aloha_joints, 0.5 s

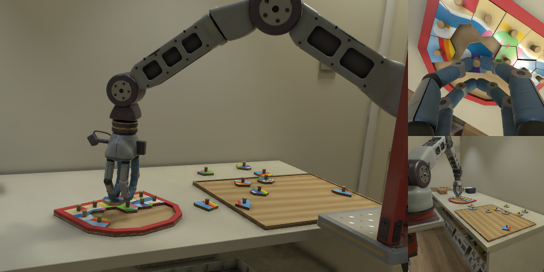R joints -51 55 74 0 52 93, 708 528 66, -1 -1 -100, 73 -68 0, 6, tips 18 -10 146, 18 12 146, -18 6 146, -18 -5 146. Torso joints 429. Camera -450 1001 478, 84 -50 -20, -49 -87 9
[-0.883, 0.953, 1.294, -0.003, 0.906, 1.630, 0.05, 0.018, -0.010, 0.146, 0.018, 0.012, 0.146, -0.018, 0.006, 0.146, -0.018, -0.005, 0.146, 0.429]

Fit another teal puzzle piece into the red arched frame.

[-0.905, 1.005, 1.201, 0.003, 0.938, 1.748, 0.00, 0.018, 0.000, 0.142, 0.018, -0.004, 0.140, -0.018, -0.007, 0.139, -0.018, 0.008, 0.139, 0.429]
